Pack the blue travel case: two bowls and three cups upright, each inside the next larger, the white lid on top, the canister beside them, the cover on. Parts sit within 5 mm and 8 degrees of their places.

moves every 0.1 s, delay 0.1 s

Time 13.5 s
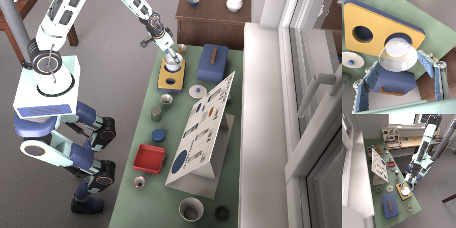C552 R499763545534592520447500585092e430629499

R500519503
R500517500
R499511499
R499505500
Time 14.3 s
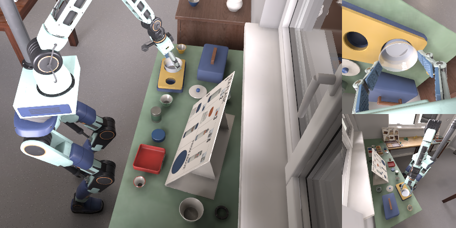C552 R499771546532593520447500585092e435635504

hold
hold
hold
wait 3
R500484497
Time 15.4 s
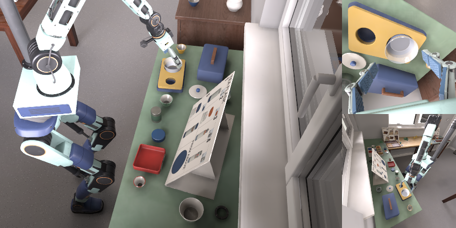C552 R498761541533592519448501585111e430628496

R491494447501502499500
R491497447501502500500
R491498447500502500500
R491499446500502499500
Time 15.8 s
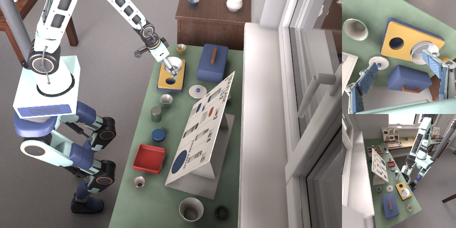C552 R495757517535592519451500587111e425622480

R491498447501502499500
R491498446501502500500
R492498445501503500500
R493498447501503499500
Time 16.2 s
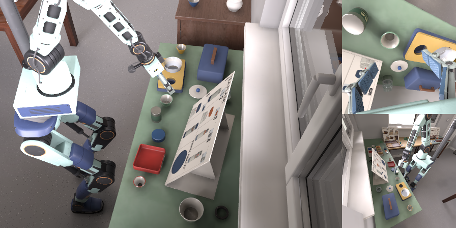C552 R491757493537591519453500588111e419620462

R493498446
R495498445500502499500
R496498445500503499500
R496499445501503499500
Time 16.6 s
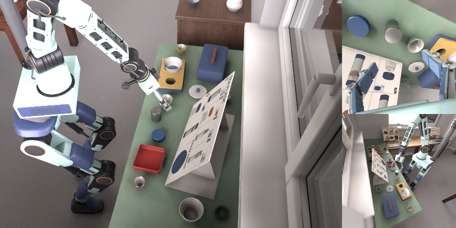C552 R489756469539590518456501590111e411622443

R497498445
R498498445500502499500
R499498445500503499500
R500498445500503499500
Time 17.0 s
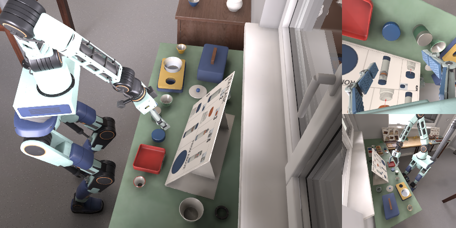C552 R487755444541590518459500591111e400627426

R500498446500502499500
R501498446500502499500
R502499446500503499500
R503499445500503499500e485522476
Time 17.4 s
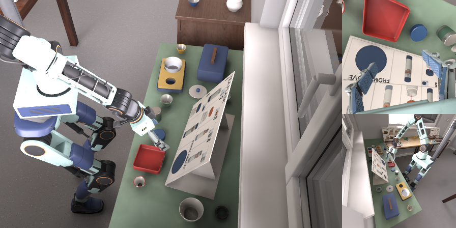C552 R487754417543589517462500593111e389637411

R503498445500502498500e487524477
R504498445500502498500e492522481
R506498446500503499500e497522482
R506499445500503499500
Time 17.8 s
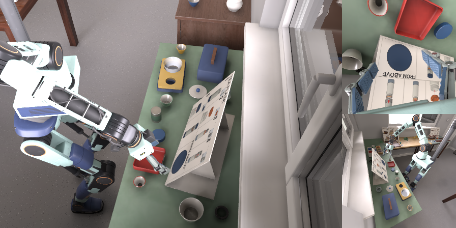C552 R489753396545588517465500594111e385645404

R505499445500502499500
R505498445500502499500
R506498446499503498500
R507498446499503498500
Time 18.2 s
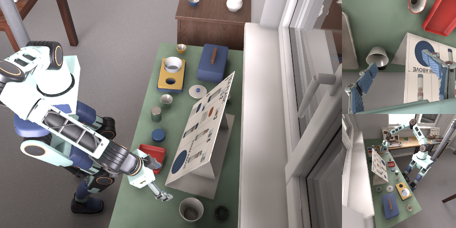C552 R491752371546587517468499595111e386656396

R506500446
R506506447500503499500
R508512454
R519518485499502499500
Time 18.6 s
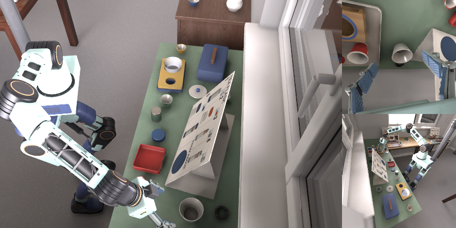C552 R493752347548586515471499596111e394670390

R531522516499502499500
R536518531e514501503
R535513531
R530509526
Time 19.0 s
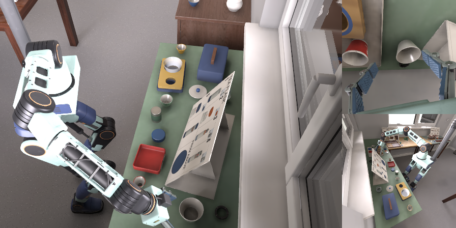C552 R505761349549586515473499596111e402677390

R523507521
R512504511
hold
R499500500
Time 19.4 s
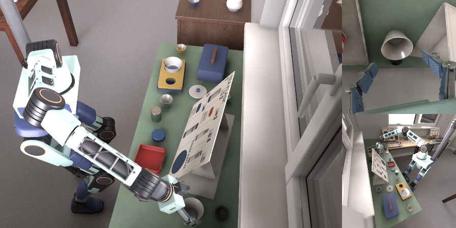C552 R515764358549586514473500596111e409677392

hold
R500501500
R501509500
R501517501
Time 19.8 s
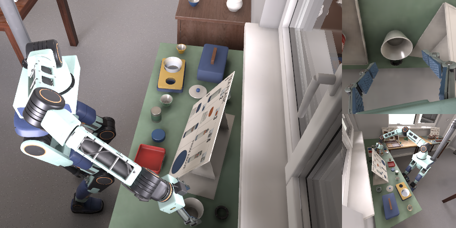C552 R515764358550586514473500596111e408677392

R502518502
R503512501
R502506501
hold
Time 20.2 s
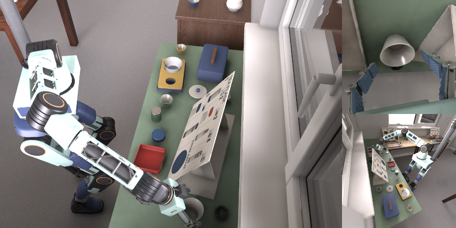C552 R515771359550586514473500596111e410680391

hold
R500500500499500500460
R500500500500500500460
R500500500500500500460
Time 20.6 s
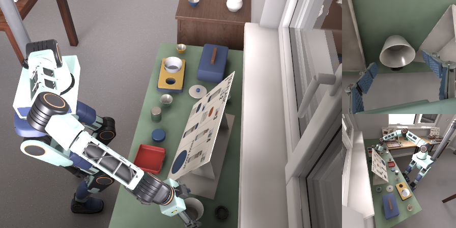C552 R516771359550586514473500596111e410680391

R500500500500500500460
R500500500500500500460
R500500500500500500490
R500500500500500500490
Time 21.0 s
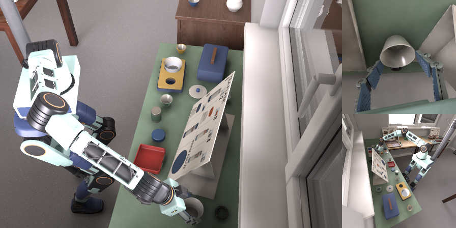C552 R516771359550586514473500596084e410680391

R500500500500500500490
hold
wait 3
R500484500
R500466500
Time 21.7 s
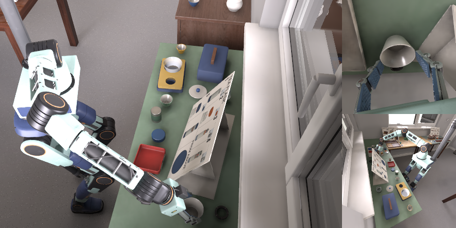C552 R516771359550586514473500596084e410680391

R500453500
R500448500
R500445499e496477508
R500445499e497480508
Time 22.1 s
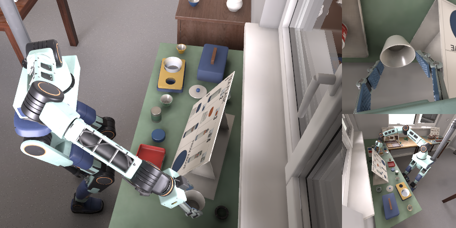C552 R516753359550586513473500596084e408670394

R500445499500499500500e499481509
R500445500
R500446500
R501446500
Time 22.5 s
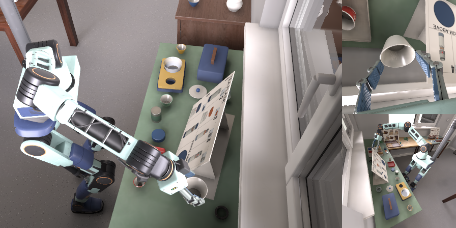C552 R515728359550586514473501596084e408661398

R501446500
R501446500
R500447505500499500500
R498451513
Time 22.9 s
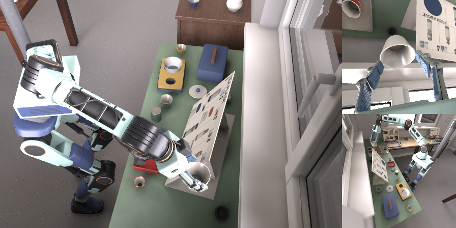C552 R515701359550586514472500596084e413654404

R494467528
R490486542e464466512
R488503550
R488514552501499500500
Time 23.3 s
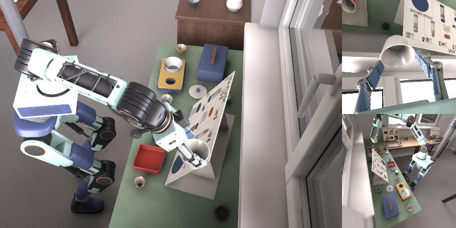C552 R512690373550586514472501596084e401640411

R488519551
R488519550
R488518549
R488519550
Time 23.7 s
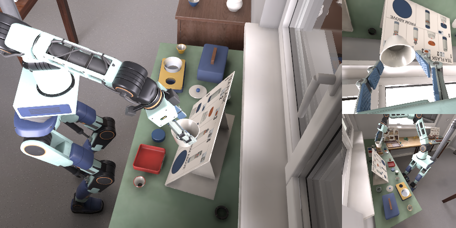C552 R508697393550585514471501596084e392631418

R489519550500499500500
R490518550e490487519
R490518550501499501500e493489519
R491518550
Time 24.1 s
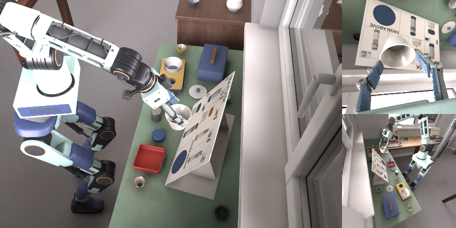C552 R503705415550585514471501596084e386623428

R493518551
R493519550500499500500
R494519550
R495518550
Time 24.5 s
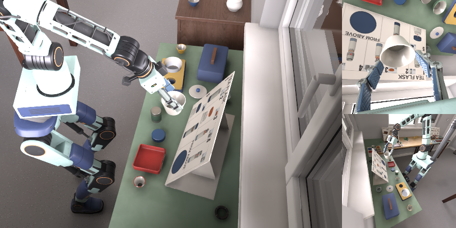C552 R500714438550585515470501595084e385618439

R496518550
R496518551500499501500
R497518551
R498518550501499500500
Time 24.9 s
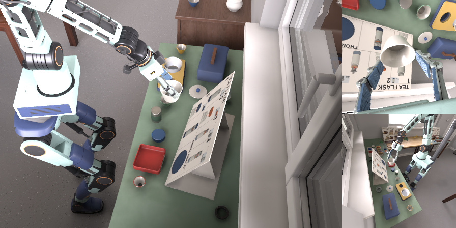C552 R498723463549586515469501595084e391614452

R499517547
R500517545500499500500e519499516
R500515541e519500514
R500513537e517501514
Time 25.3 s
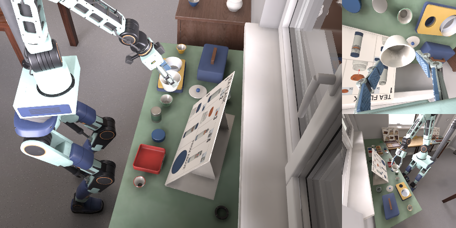C552 R497730482549586516469501595084e397614458

R500512535e517502515
R501512534e517502517
R501512533e516503519
R501512533e516504521
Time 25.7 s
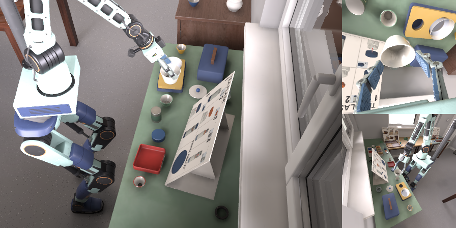C552 R497736499549586516468500595084e406614467

R501512534e515504524
R502512536500499499500e515504527
R502512536e515506527
R502514540e516508530
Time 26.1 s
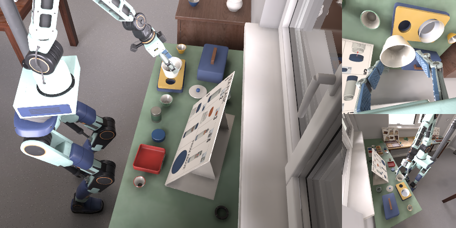C552 R498742515549585517467500594084e413616478

R503517547500500500500e518511534
R503517548
R503515546
R503512538
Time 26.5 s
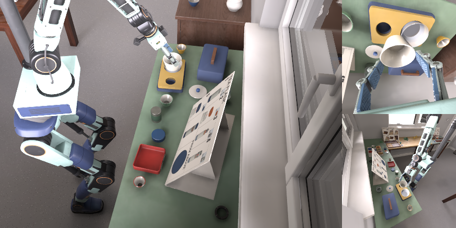C552 R499749533549586517467500594084e419621490

R502510530
R501505518
R500501507
hold
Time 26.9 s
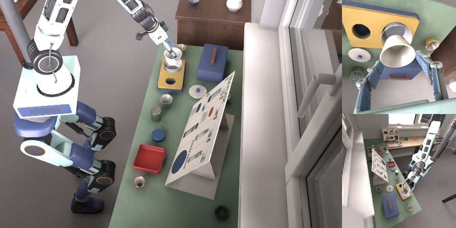C552 R499754546549586517467500594084e423625499

R500500500500499500500
R500500500
hold
R499508500
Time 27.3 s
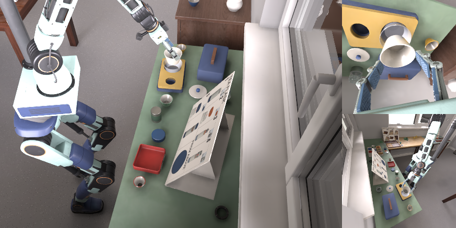C552 R499754546549586517466500594084e423625499

R499519501
R499525501
R499526500
R500522500
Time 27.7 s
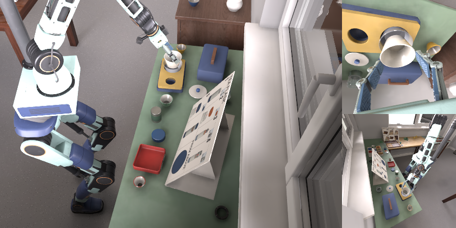C552 R499761547549586517466500594084e426628504

R500515500
R500507500
hold
R500500500
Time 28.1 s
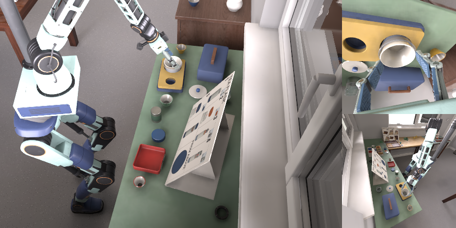C552 R499768546549586517466500594084e433633503

hold
R500500500500500500518
hold
hold
hold
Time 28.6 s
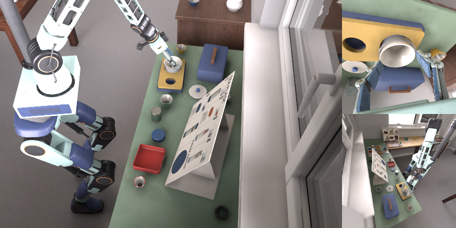C552 R499768546549586517466500594096e433633503

hold
hold
R500487498e485491506
R499476495499501500500e471484510
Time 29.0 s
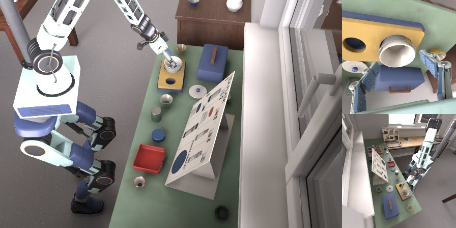C552 R499768546548586517466500594102e433633503

R497479491499501502500e475486506
R499490487499502504500e492492493
R500495485499502504500e505495479
R498495484498502505500e508496473
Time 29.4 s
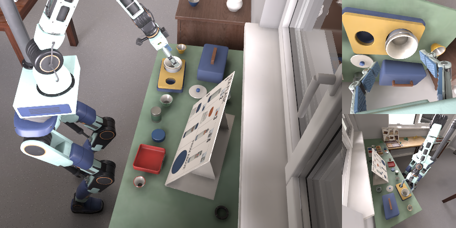C552 R499760542546587515469500595102e424627504

R496495483498502505460
R495500474498502508460
R494506461497504511460
R494509454497505513460
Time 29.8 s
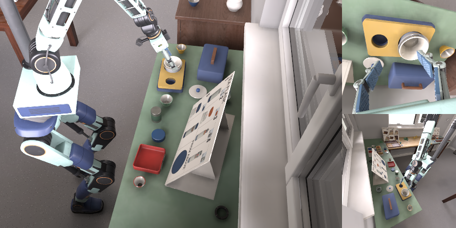C552 R497759532538592510472501596085e428626491

R493510454497505514460
R493510454497505514460
R494509455497505514460
R494509457498505513464
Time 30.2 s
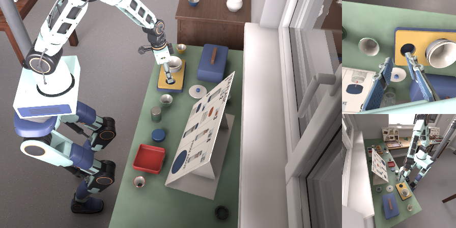C552 R495763511519598504480500598028e435628474

R495508461498504511500
R495507467498503510500e508510476
R496505474499503508500
R499503485499502504500
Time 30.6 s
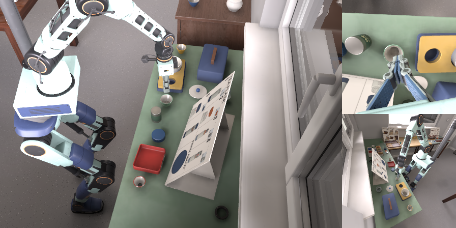C552 R493766495503600501485500599000e439633462

R500501495
hold
R500500499500500500500
hold
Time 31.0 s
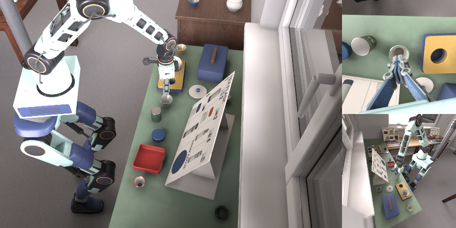C552 R492767492500600500487500599000e440634460

R500501500
R500508501
R501517501
R501521500
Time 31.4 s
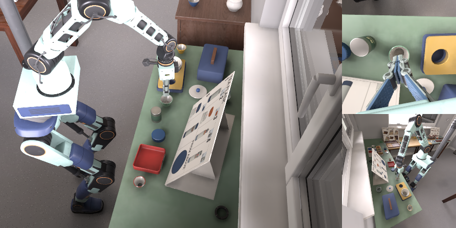C552 R492769492500600500487500599000e441635460

R500519501
R500515500
R500511500500500500531
R500506500
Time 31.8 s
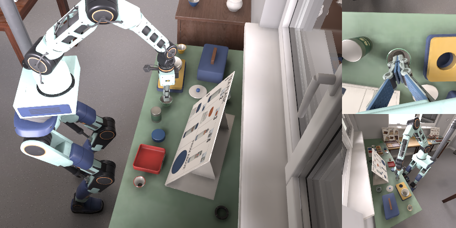C552 R493777492500600500487500599000e446639461

hold
hold
hold
hold
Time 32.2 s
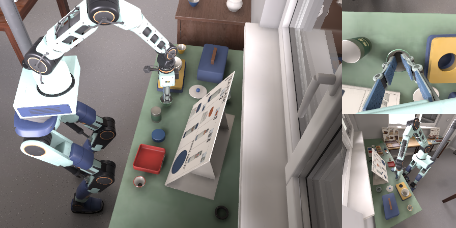C552 R493778492500600500487500599028e446640461

hold
hold
R500490500
R500479501
R501468504500497500500
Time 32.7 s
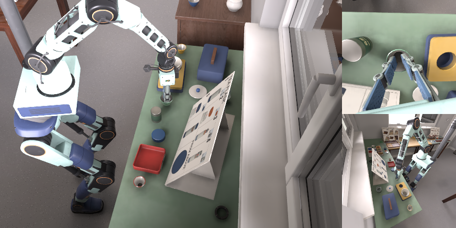C552 R493775492500600500487500599028e445639461

R502463510500494500500
R504466522500493500500e489489504
R505473535500492500500e498496510
R506483543500491500500e506502516
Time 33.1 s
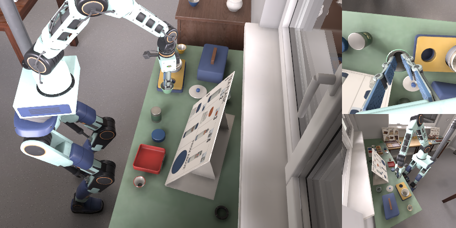C552 R494760500501600500478500598028e439633461

R507490546500491500500e511507519
R507493548500491500500
R507494547500491500500
R507494547500491500500
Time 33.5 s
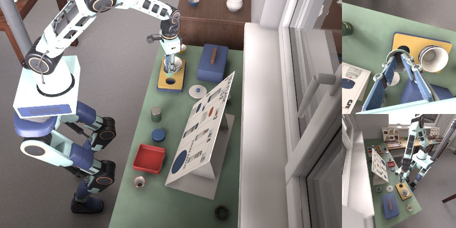C552 R496755520500600500465500594028e442635470

R507494547500491500500
R506497544501492500500
R506501539501492500500
R504509527500494499500
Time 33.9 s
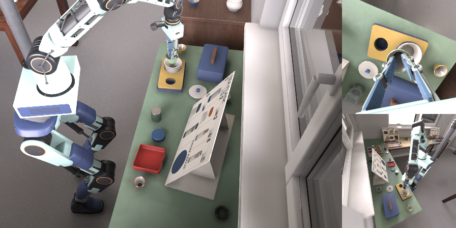C552 R499754540500600500453500588028e448641481

R502515515500495499500e509513508
R501511506
hold
hold
